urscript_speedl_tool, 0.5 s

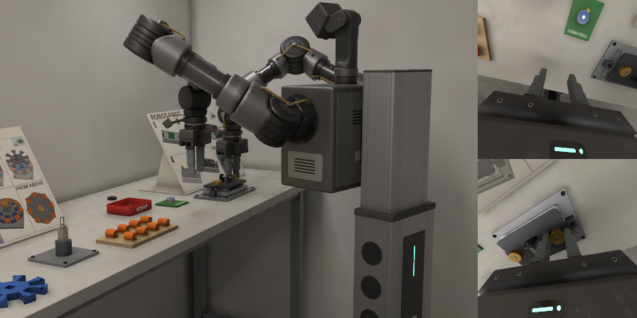R -25 373 2046, 0 100 0, 68 0 73, 26. L -128 305 1778, 0 100 0, 41 0 91, 42. Base. Camera 430, 0 15 99, 100 1 0

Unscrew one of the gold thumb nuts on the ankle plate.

speedl(in_tool([0.000, 0.000, 0.000, 0.00, 0.00, -1.96]), a=5) # right
rq_move(255) # right
speedl(in_tool([0.000, 0.000, 0.000, 0.00, 0.00, 0.00]), a=5) # left
rq_move(158) # left
set_base([0.000, 0.000, 0.000])
